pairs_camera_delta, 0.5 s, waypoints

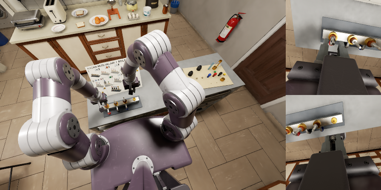R -76 -30 757, 0 46 89, 96 -24 13, 15. L -293 54 789, -5 30 95, 96 -24 12, 27. Base. Camera 1714, 0 -46 -89

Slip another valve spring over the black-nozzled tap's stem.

R: position x=-53 y=+17 z=+4 rotation rx=-0.3 ry=+0.1 rz=+0.7 grip=-3 | L: position x=-38 y=-6 z=-38 rotation rx=-0.3 ry=+0.0 rz=+0.0 grip=+7 | base forward=+0 left=+0 turn_left=+0.0
